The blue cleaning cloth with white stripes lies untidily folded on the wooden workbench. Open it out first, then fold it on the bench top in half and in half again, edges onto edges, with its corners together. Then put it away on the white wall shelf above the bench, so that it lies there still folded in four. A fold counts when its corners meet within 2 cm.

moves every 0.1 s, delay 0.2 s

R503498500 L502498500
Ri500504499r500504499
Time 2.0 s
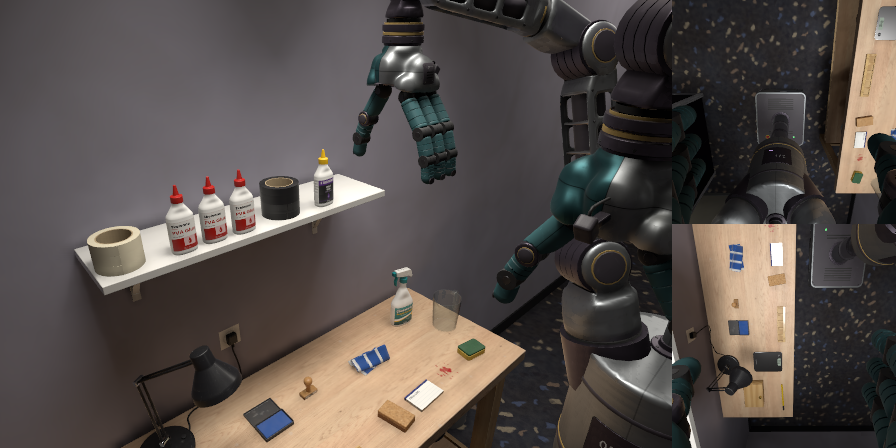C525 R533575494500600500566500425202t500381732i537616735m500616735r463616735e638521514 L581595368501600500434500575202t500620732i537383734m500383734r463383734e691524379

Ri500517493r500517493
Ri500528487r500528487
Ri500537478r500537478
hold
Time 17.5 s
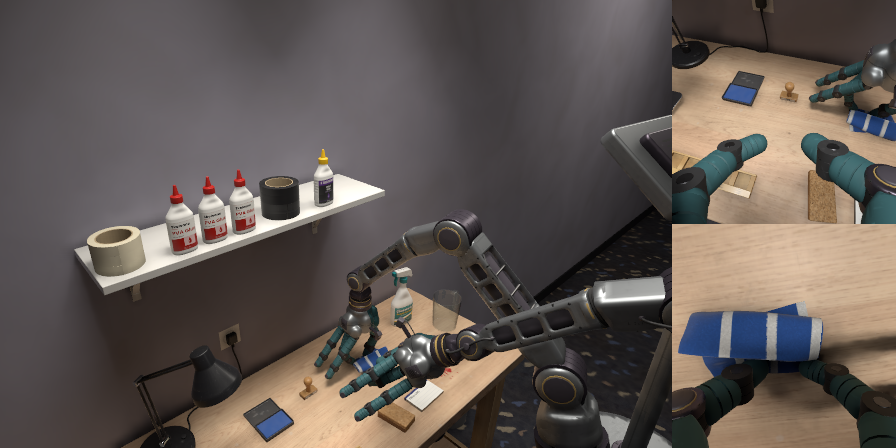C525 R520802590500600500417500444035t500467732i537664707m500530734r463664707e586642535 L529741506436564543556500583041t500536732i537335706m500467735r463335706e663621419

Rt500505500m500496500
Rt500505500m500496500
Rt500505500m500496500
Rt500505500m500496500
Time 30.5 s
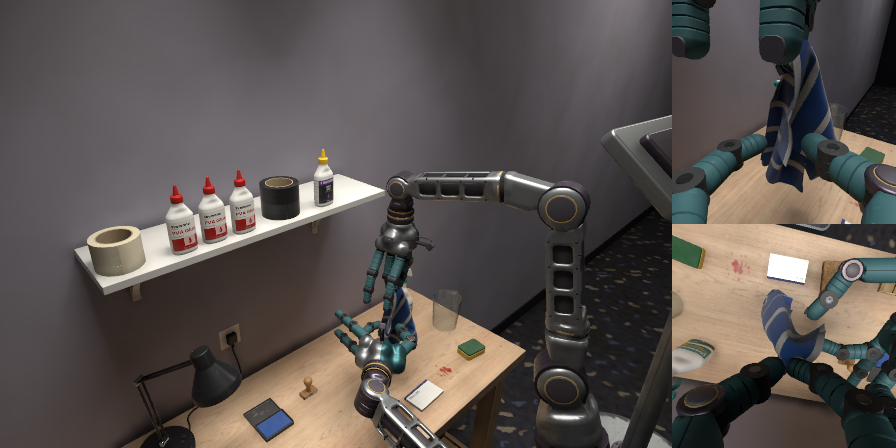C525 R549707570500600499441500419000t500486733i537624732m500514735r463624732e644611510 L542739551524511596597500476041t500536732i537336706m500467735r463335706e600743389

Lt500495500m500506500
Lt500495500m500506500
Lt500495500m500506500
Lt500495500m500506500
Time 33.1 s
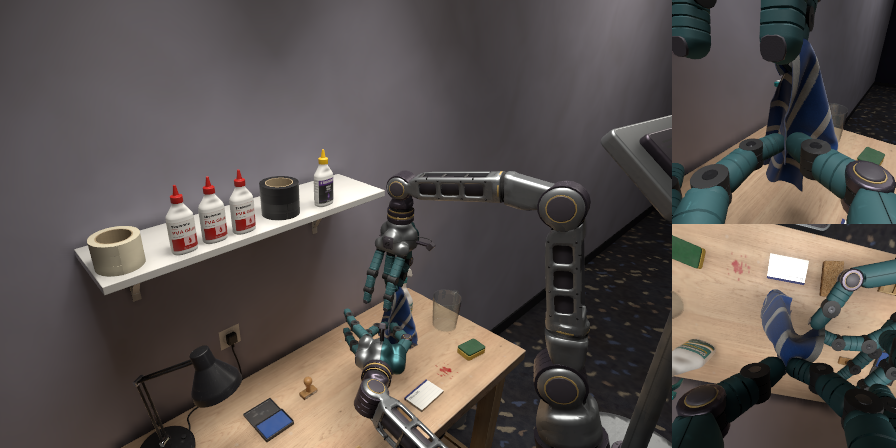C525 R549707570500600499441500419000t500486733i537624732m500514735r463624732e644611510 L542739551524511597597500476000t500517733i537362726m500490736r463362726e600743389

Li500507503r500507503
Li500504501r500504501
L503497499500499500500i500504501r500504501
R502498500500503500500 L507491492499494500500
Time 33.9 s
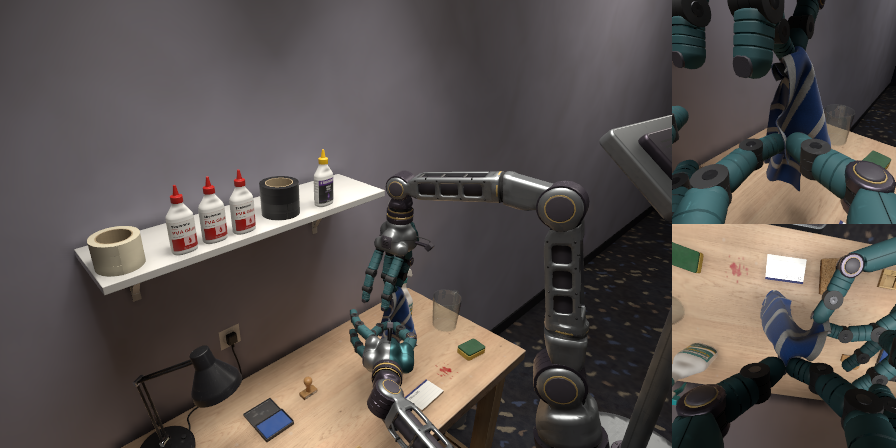C525 R549707570501600499436500423000t500486733i537624732m500514735r463624732e644611510 L544735547513512598599500487000t500517733i537375732m500490736r463375732e602741379

R502499501500510501500 L524473486498487500500e517445463
R501499501500509501500 L524475491498490500500e516441475
R502498500500508501500 L522476494498492500500e516441484
R501497500500507500500 L520476495498493500500e517438491
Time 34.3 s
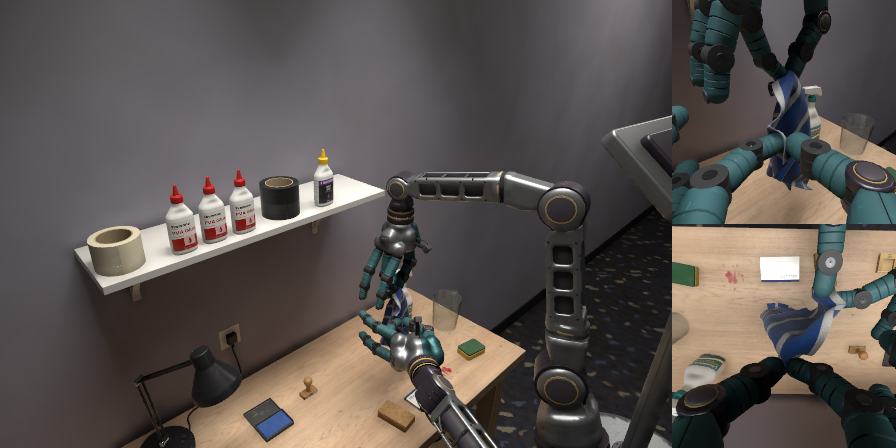C525 R549707570500600500425500434000t500486733i537624732m500514735r463624732e643611510 L553725540490515598599500510000t500517733i537376732m500490736r463376732e610722356

R502498500500506500500 L520479496498493500500e520434497
R501499500500506500500 L519480496498493501500
R502499500500506500500 L518482497498493500500
L511488498499496500500
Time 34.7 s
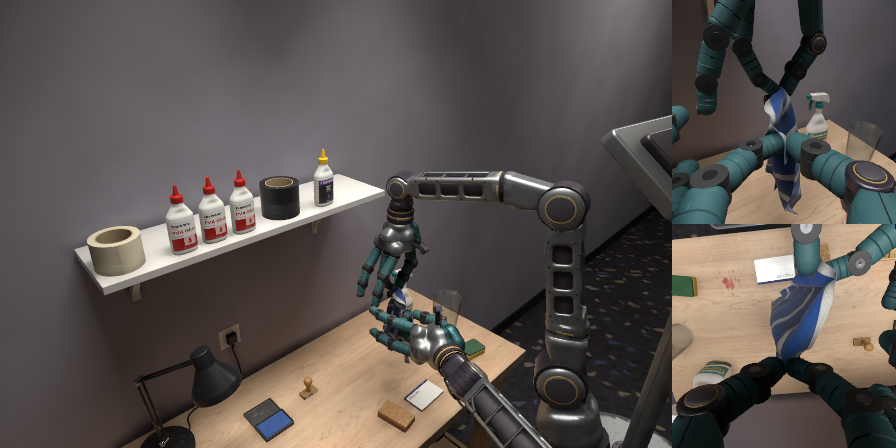C525 R549707570500600500419500442000t500486733i537624732m500514735r463624732e643611509 L560717537477517596597500523000t500517733i537376732m500490736r463376732e619693351

R502498500
R501498499 L500499500
hold
hold
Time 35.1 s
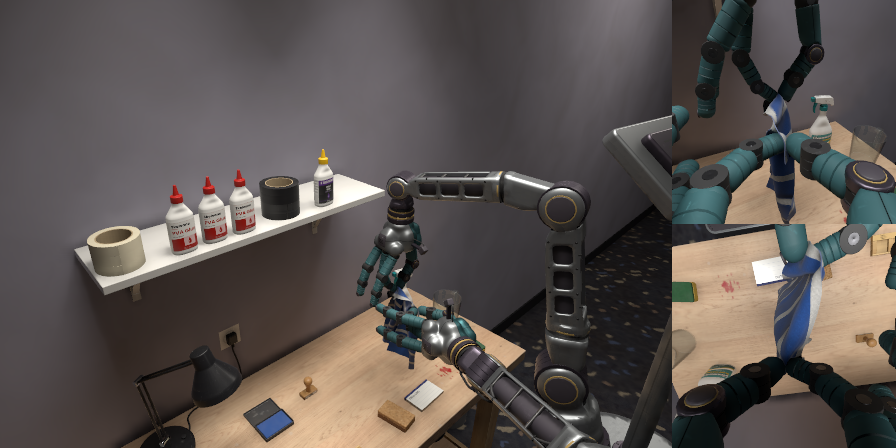C525 R549707570500600500416500445000t500486733i537624732m500514735r463624732e643611509 L563713536471518594596500529000t500517733i537376732m500490736r463376732e626677352

R503498500500501500500 L503498500
R503498501 L503498500500499500500
hold
hold
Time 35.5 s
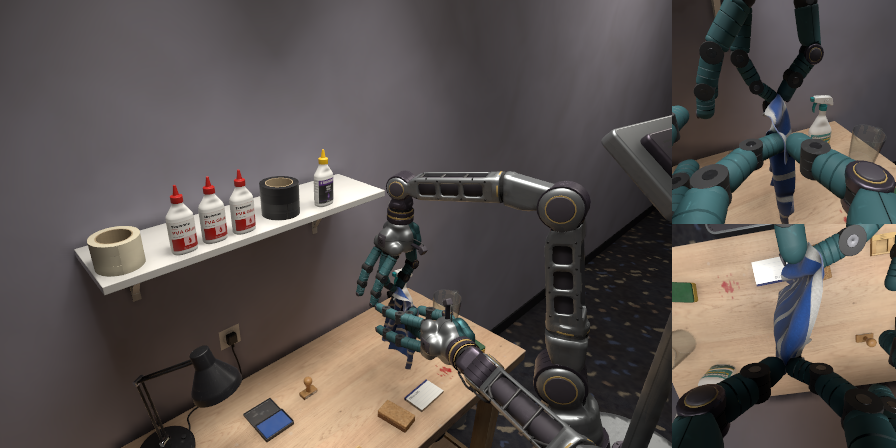C525 R549707570501600500416500446000t500486733i537624732m500514735r463624732e643611509 L563713536472518594596500528000t500517733i537376732m500490736r463376732e625678351

hold
hold
hold
hold
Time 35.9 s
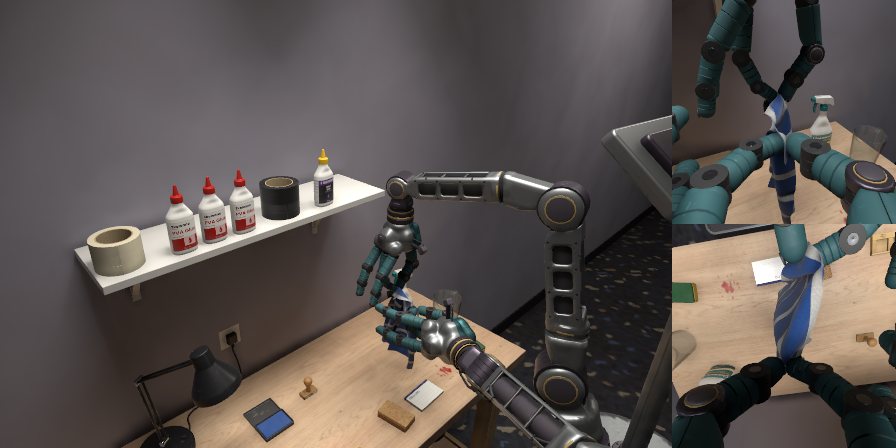C525 R549707570501600500416500446000t500486733i537624732m500514735r463624732e643611509 L563713536471518594596500529000t500517733i537376732m500490736r463376732e626677352

hold
hold
hold
hold
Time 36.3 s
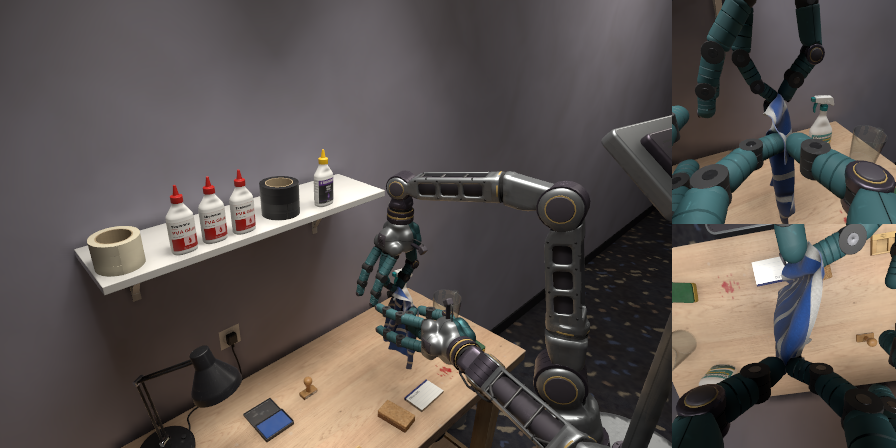C525 R549707570501600500416500446000t500486733i537624732m500514735r463624732e643611509 L563713536471518594596500529000t500517733i537376732m500490736r463376732e626677352

hold
hold
hold
hold
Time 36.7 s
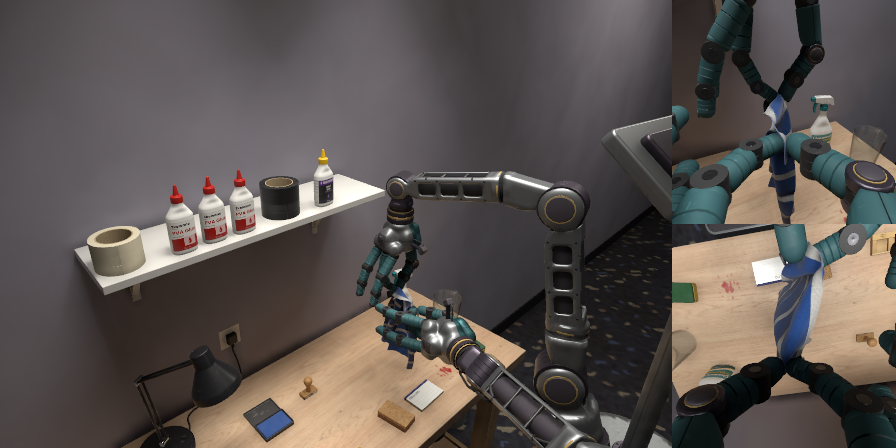C525 R549707570501600500416500446000t500486733i537624732m500514735r463624732e643611509 L563713536471518594596500529000t500517733i537376732m500490736r463376732e626677352

hold
hold
hold
hold
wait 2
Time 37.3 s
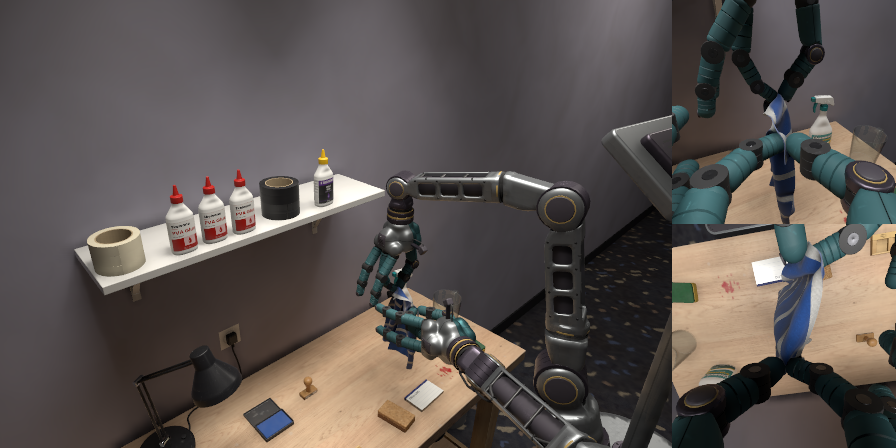C525 R549707570501600500416500446000t500486733i537624732m500514735r463624732e643611509 L563713536471518594596500529000t500517733i537376732m500490736r463376732e626677352

R500498505502500502500
R498498510505500504500t500509496m500487495
R497498513506500504500t500508497m500488496
R497498513506500504500m500489496
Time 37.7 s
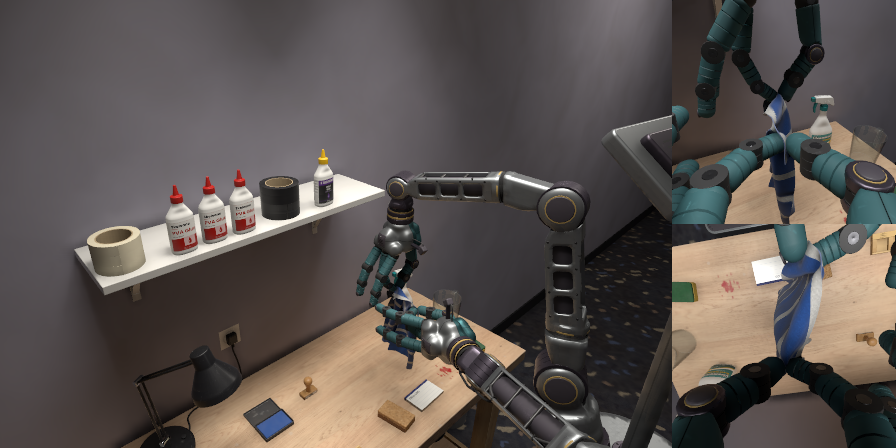C525 R549707571500600501416500446000t500486733i537624732m500514735r463624732e643611509 L563713536471518594596500529000t500517733i537376732m500490736r463376732e626677352

R497499512507500505500
R497499513507500505500i500501500r500501500
R497499512507500504500t500507497i500502499m500490496r500502499e503498494
R497498511506500504500i500503499r500503499e502499494
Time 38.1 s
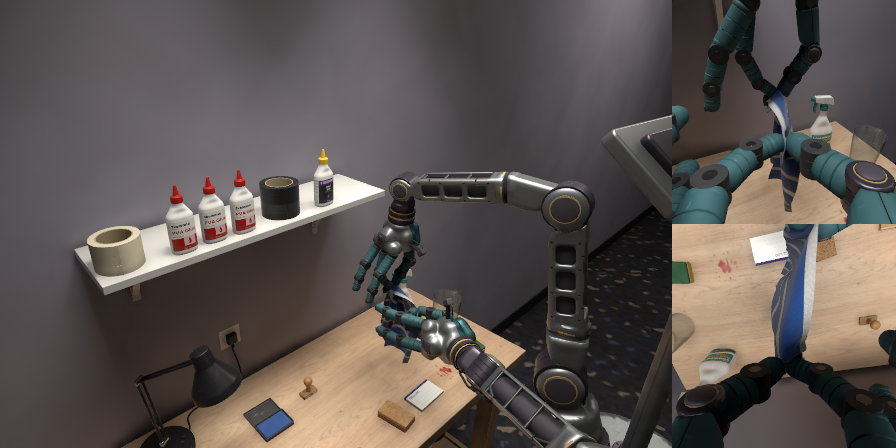C525 R546707576494599509416500446000t500486733i537624732m500514735r463624732e646610508 L563713536471518594596500529000t500517733i537376732m500490736r463376732e626677352

R499498507i500503499r500503499
Ri500503499r500503499
R502498500501500501500i500503499r500503499
hold
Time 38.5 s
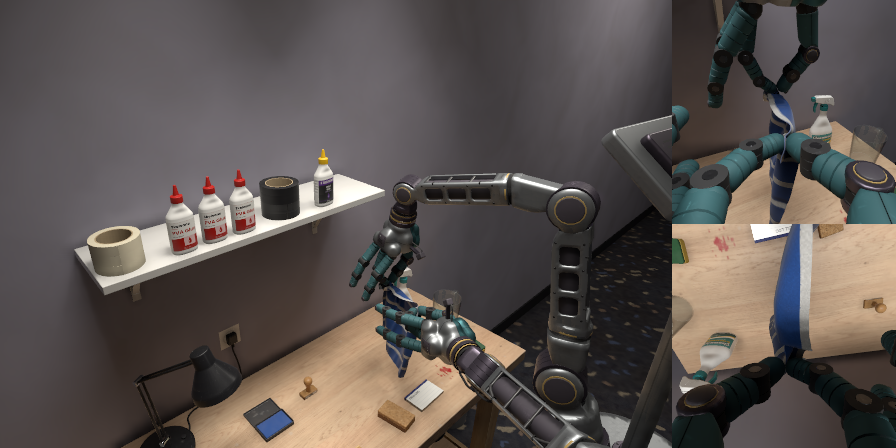C525 R544708581490598516416500446000t500486733i537627731m500514735r463627731e647610506 L563713536471518594596500529000t500517733i537376732m500490736r463376732e626677352

Ri500502499r500502499
hold
hold
R501499500
